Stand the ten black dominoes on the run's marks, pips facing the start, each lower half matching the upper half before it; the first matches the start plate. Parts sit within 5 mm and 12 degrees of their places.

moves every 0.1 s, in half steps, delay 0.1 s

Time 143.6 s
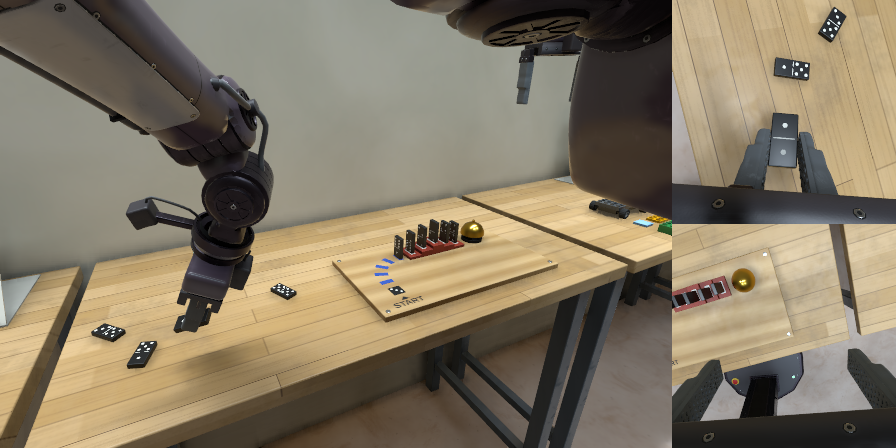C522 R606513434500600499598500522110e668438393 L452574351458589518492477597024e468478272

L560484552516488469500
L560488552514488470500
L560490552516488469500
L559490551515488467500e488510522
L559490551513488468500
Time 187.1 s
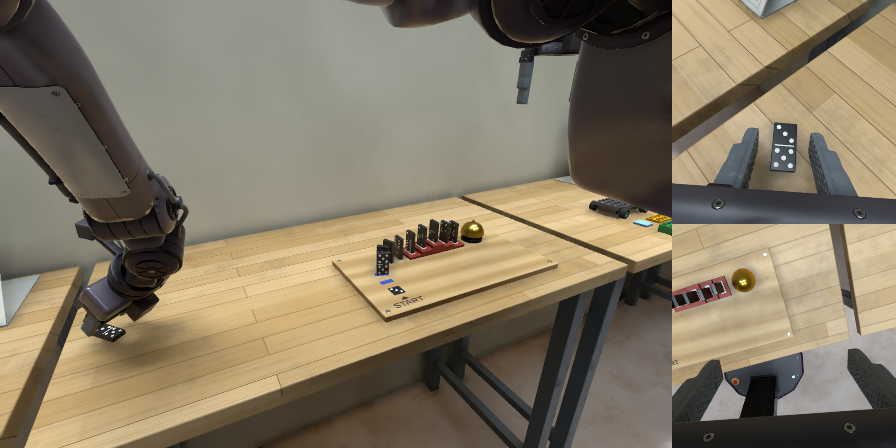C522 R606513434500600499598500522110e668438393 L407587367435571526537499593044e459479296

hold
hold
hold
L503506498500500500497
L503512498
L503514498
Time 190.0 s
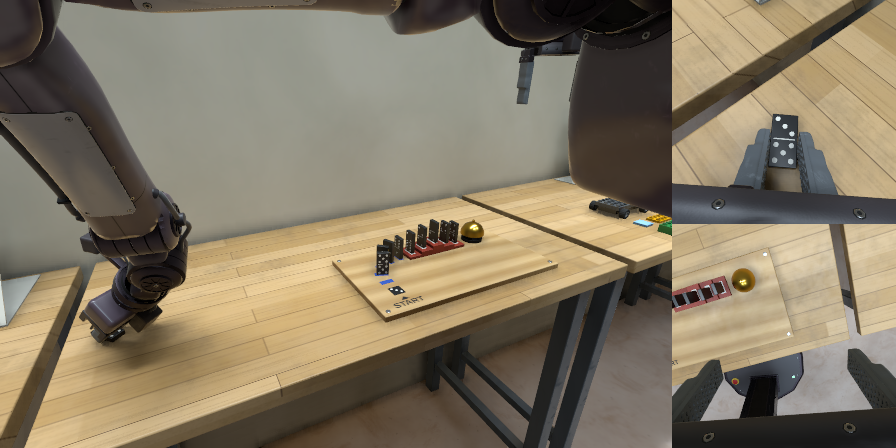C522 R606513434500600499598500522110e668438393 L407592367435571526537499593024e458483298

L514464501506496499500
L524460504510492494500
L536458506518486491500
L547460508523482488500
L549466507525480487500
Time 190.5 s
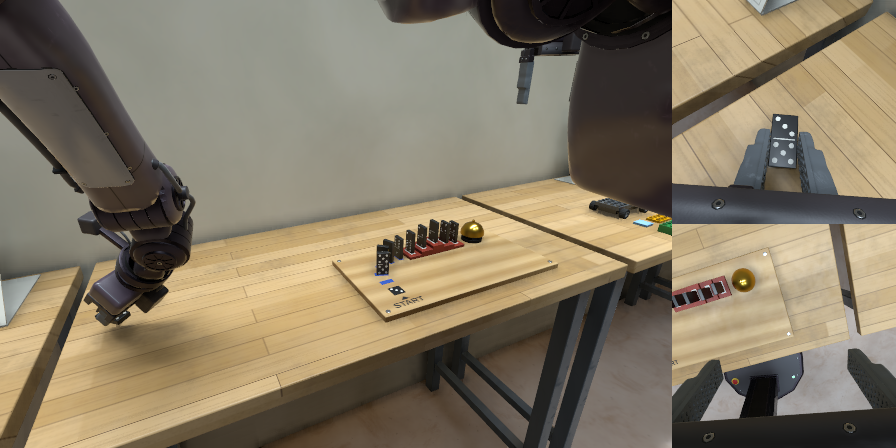C522 R606513434500600499598500522110e668438393 L412583368436571528531490595024e459476294

L549470507526478484500e506488480
L547476508526478484500
L546476509527480486500
L548484506526480484500
L550482509525478483500
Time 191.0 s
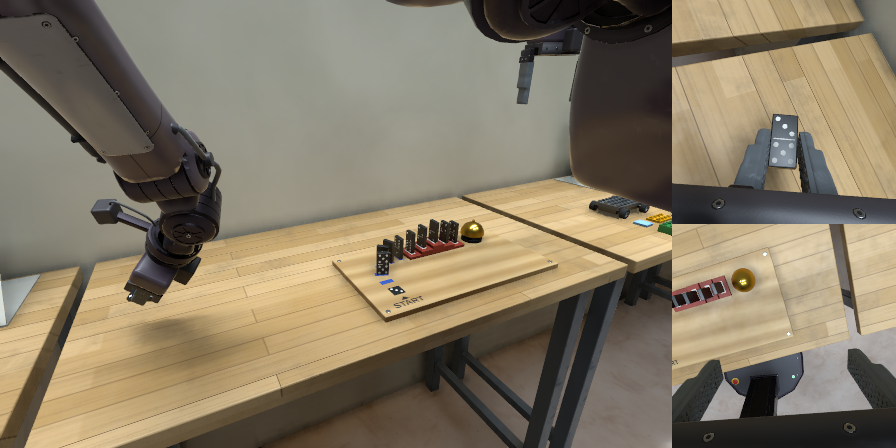C522 R606513434500600499598500522110e669437393 L425576370440573534508464593024e461471289

L553482510525478483500
L551482511525480483500
L551484511525478483500
L551486511525478483500
L551488511525478483500
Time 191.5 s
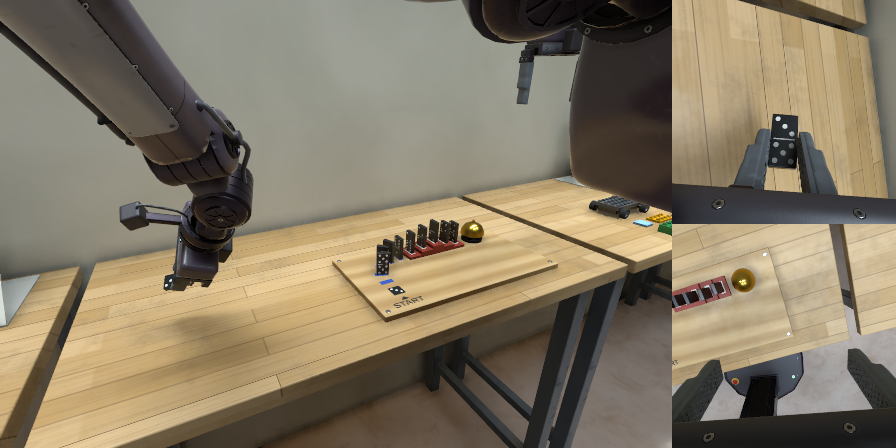C522 R606513434500600499598500522110e668437393 L439572373445574539482444581024e462469286

L550488512522478482500
L550490512522480482500
L548490510523480481500
L550492509522478479500
L552494508521478480500
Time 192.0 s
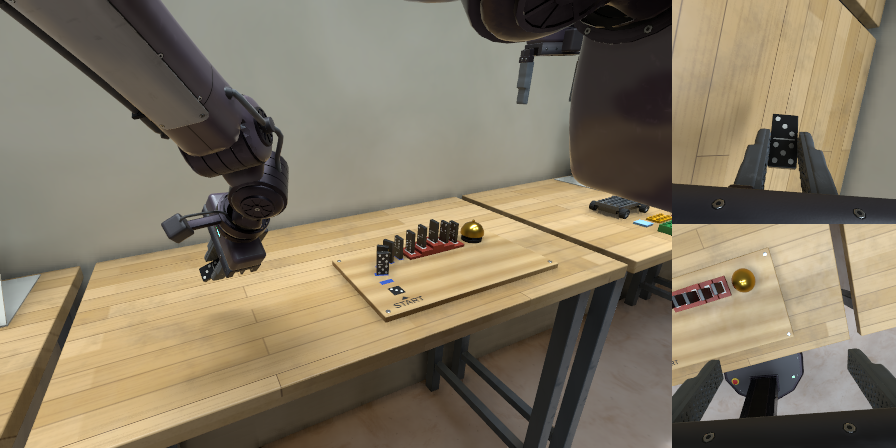C522 R606513434500600499598500522110e668437393 L452569376450574545455434560024e462470286

L553496510521480480500
L551496511522480479500
L553494510522478479500
L555494509520478479500
L555494509520478479500
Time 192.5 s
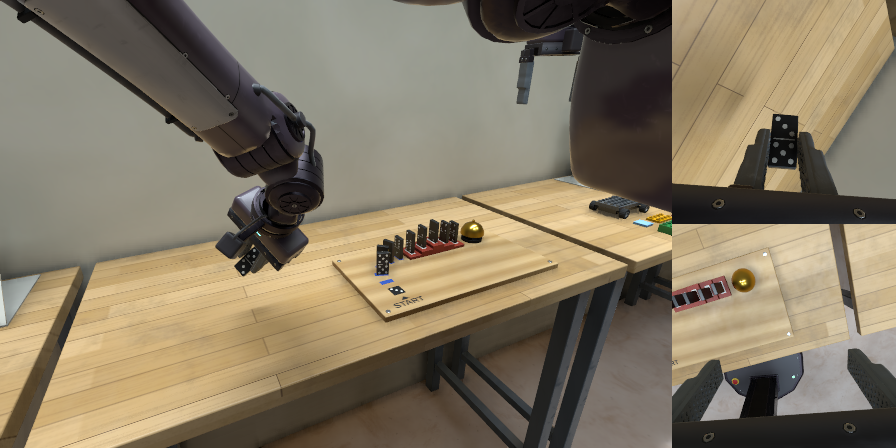C522 R606513434500600499598500522110e668437393 L466568379455574550432436534024e462471287

L556494510520478479500
L554496511520478479500
L553496514520480479500
L553498514519480477500
L554500511519478477500
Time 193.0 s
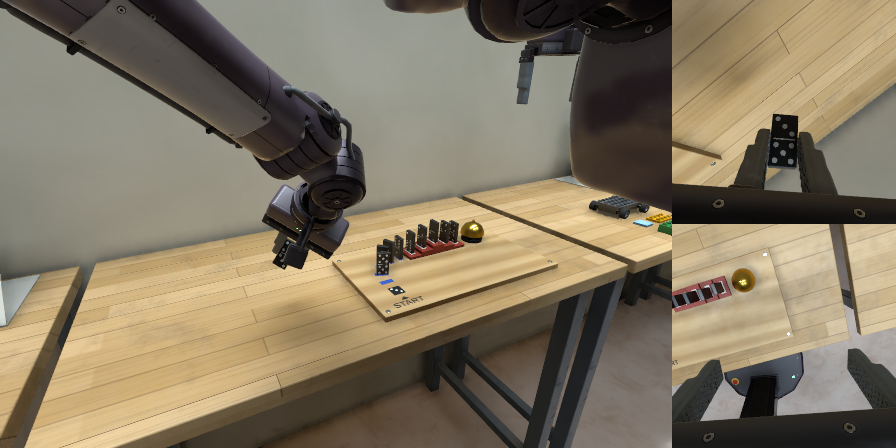C522 R606513434500600499598500522110e668437393 L481567382460574555415449507024e460476291

L557502512519478477500
L561504514519480477500
L562504513519480477500
L562504513516480476500
L559508513515482479500
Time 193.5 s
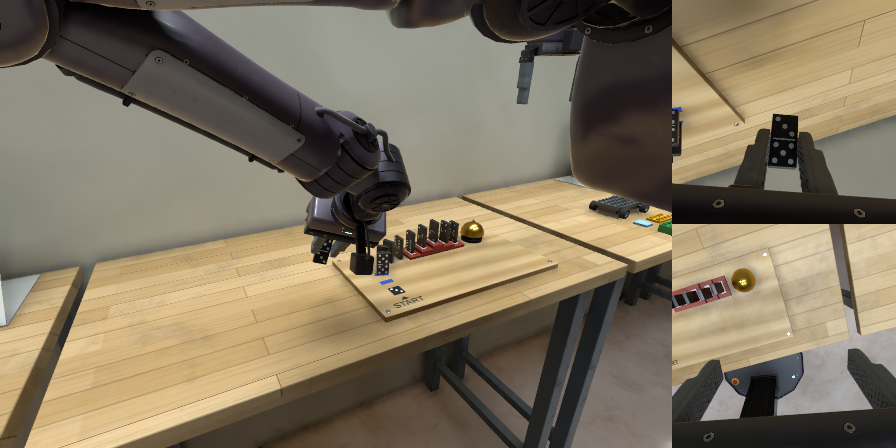C522 R606513434500600499598500522110e668437393 L497568387465572560406471481024e458484300

L559510516515484479500
L559512513514484480500e506562583
L559514516513484483500
L555520518510488487500
L554524516508490490500
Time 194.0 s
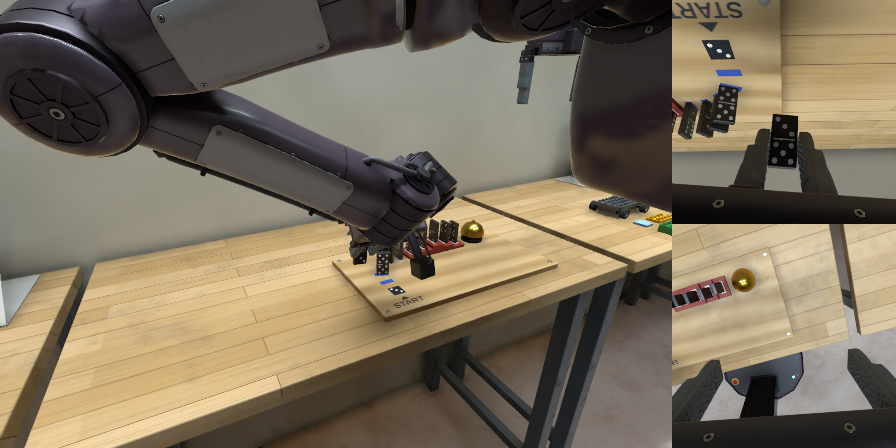C522 R606513434500600499598500522110e668437393 L513571391470572563407494464024e460499319

L548528517506494494500
L541530517
L528530511
L516524507
L507518500
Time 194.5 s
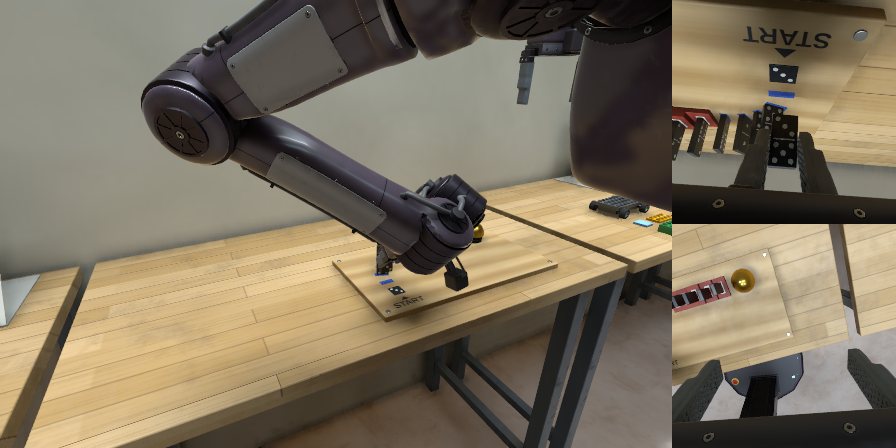C522 R607513434500600499598500522110e669437393 L525579396471571565409500459024e469506343

L504512500
hold
L502500496
hold
hold
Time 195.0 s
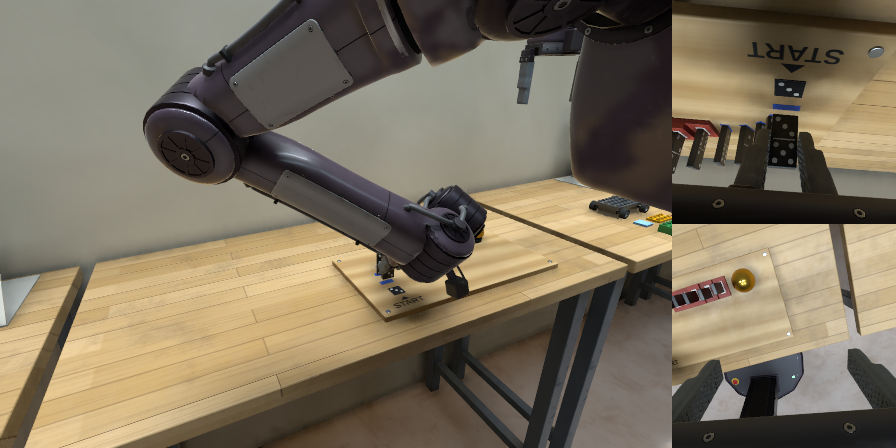C522 R607513434500600499598500522110e669437393 L526583397471571565409500459024e470510341

hold
hold
L503498493
hold
L504498495
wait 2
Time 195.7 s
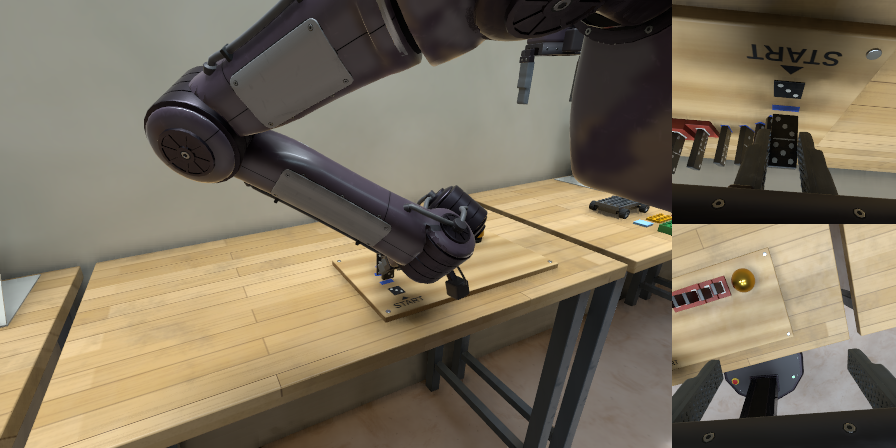C522 R607513434500600499598500522110e669437393 L526583397471571565409500459024e470510341

hold
L502502496
L503506498501498502500
L502506499
L502504499
L502502496
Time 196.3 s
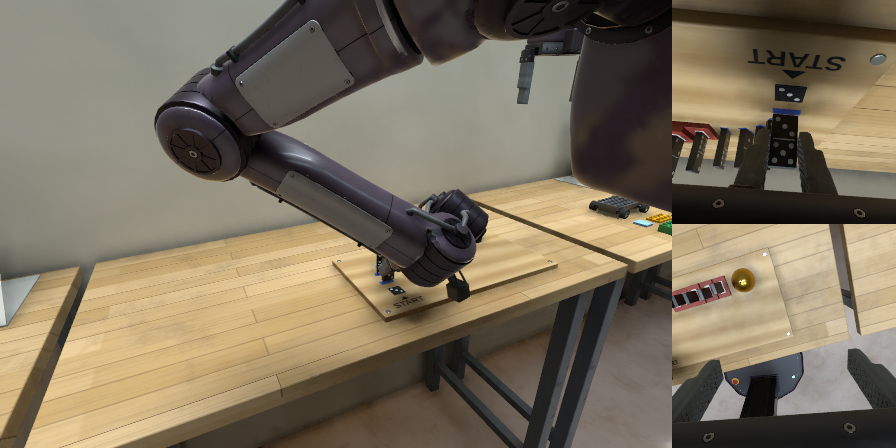C522 R607513434500600499598500522110e669437393 L526584397470570565409500459024e471510343

L502502496
hold
L501500497
L501500497
L502500496
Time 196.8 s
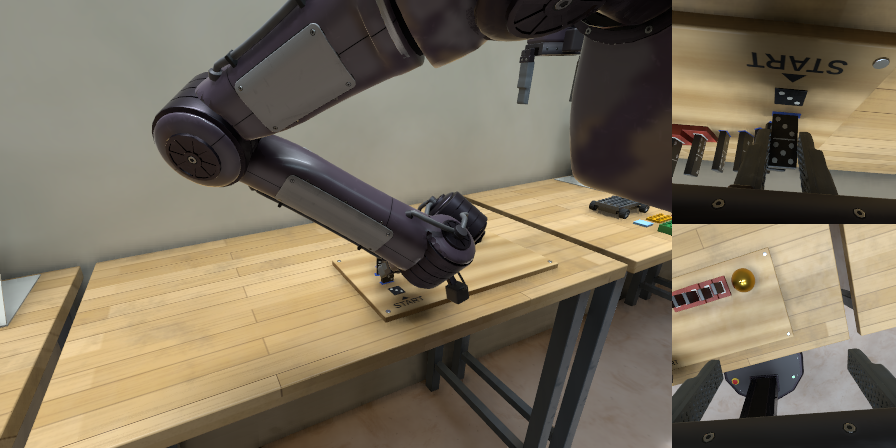C522 R607513434500600499598500522110e669437393 L526585398470570565409500459024e471511342

L504500495
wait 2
L501500494
L501502494
L502498496
L501498494
hold
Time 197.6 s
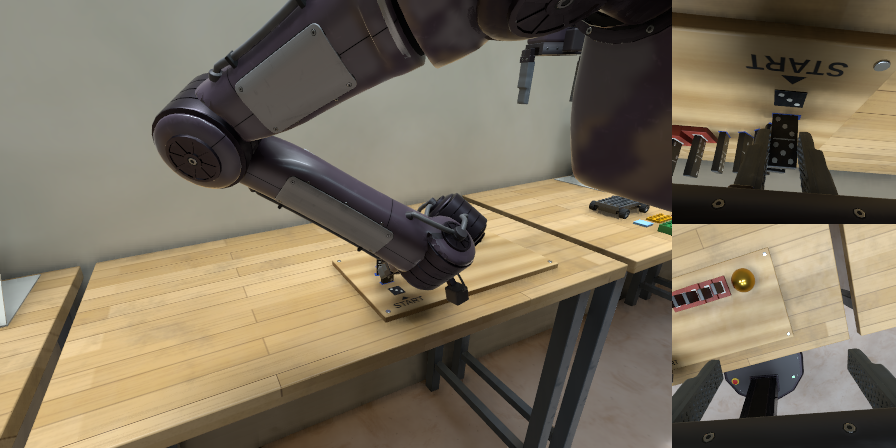C522 R607513434500600499598500522110e669437393 L526585398470570565409500459024e471511342

hold
hold
hold
L502498496500500500520
hold
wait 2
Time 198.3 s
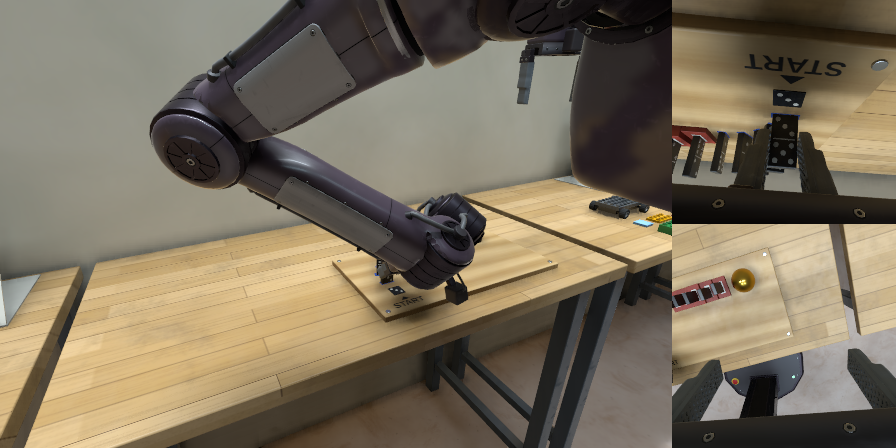C522 R607513434500600499598500522110e668437393 L525585398470570565409500459024e471511341

hold
hold
hold
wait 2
L503496493
L505492492
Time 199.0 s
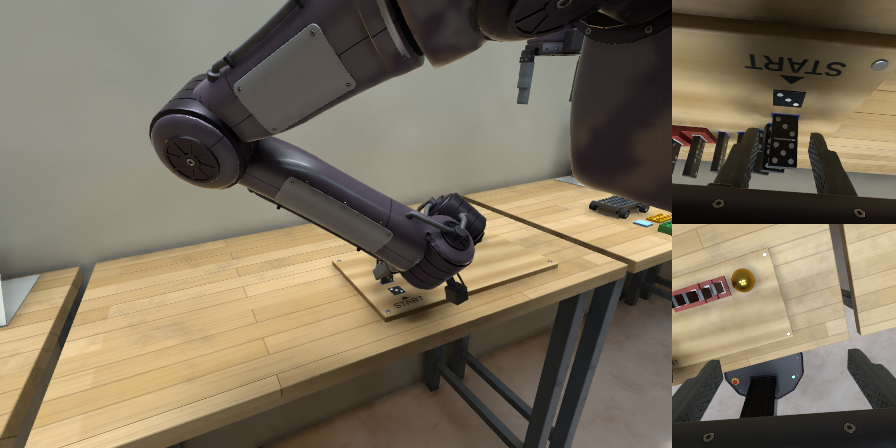C522 R607513434500600499598500522110e669437393 L525585398470570565409500459044e471511341

L508486490
L508480486
L507474484e511458552
L504468483
L497464483e496446524
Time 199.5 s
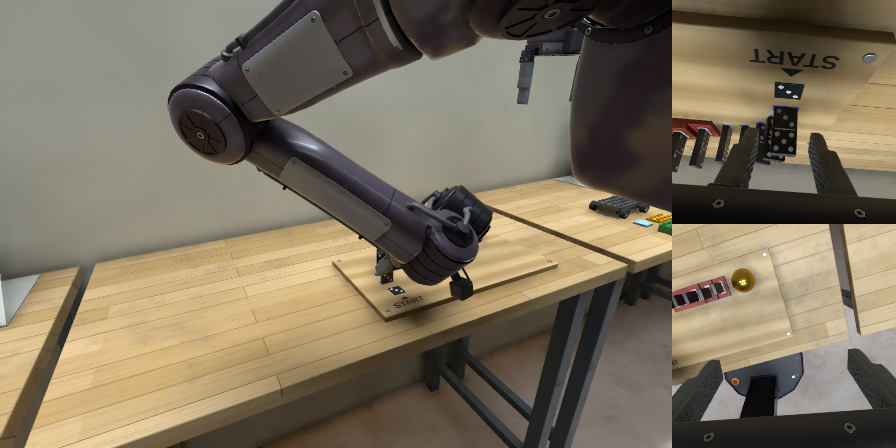C522 R607513434500600499598500522110e668437393 L526581395471570565409500459044e473505351

L490464483e469446479
L480466482e449448440
L469468479e443454411
L463472478499502498500e446470392
L461478479499506498500e455492377
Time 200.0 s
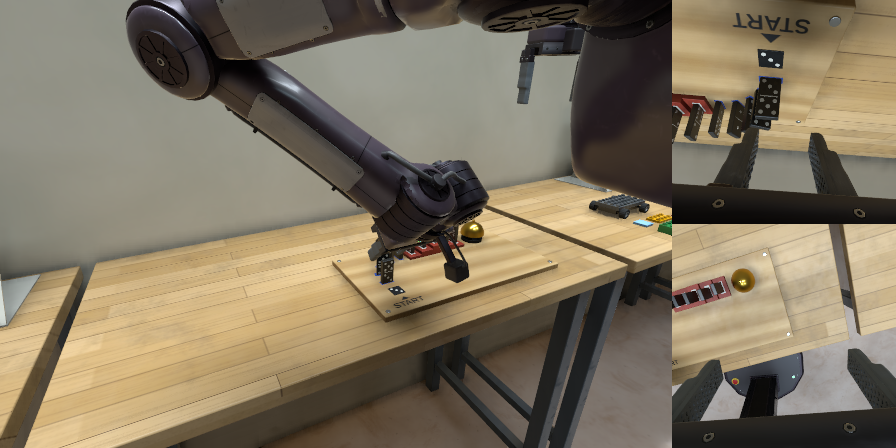C522 R607513434500600499598500522110e669437394 L521572392470570565409500459044e465488345

L459480483499510498500
L456480485500512500500
L452482483500514500506
L453486484500514500500
L452488487498514501511e518476388
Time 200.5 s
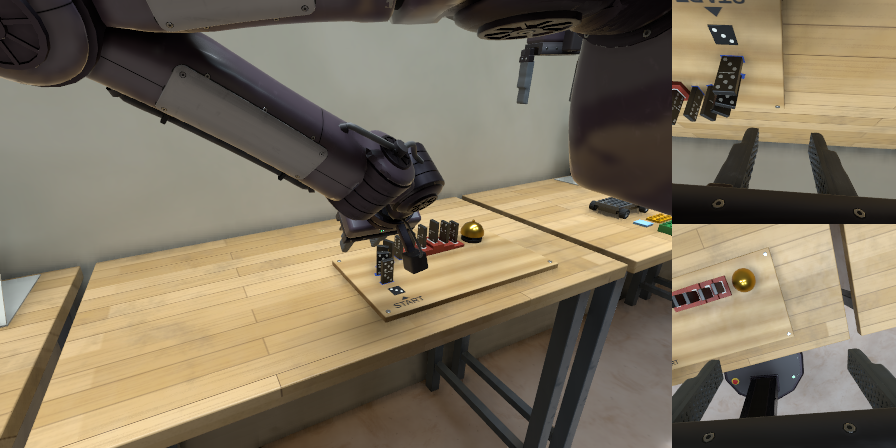C522 R606513434500600499598500522110e668438393 L509566389477571567405500468044e457484306

Re497496502 L453488492498516501500e522468414
L451492493500516500516
L451494493500516500500
L451490497500514500505
L453494496500514500500
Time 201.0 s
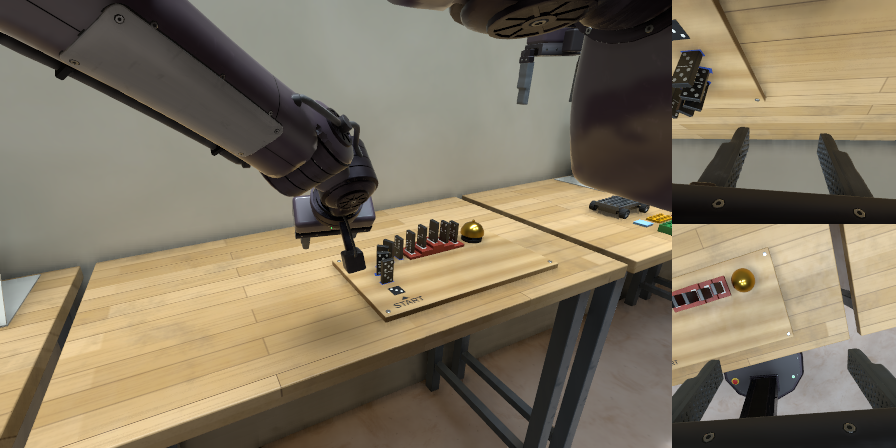C522 R607513434500600499598500522110e668437393 L495564387487571569402500482060e464478281

L455494499502512499505
L453494503502510499500
L455496504501508502505
L463498504501506502500
L473500502500504500505
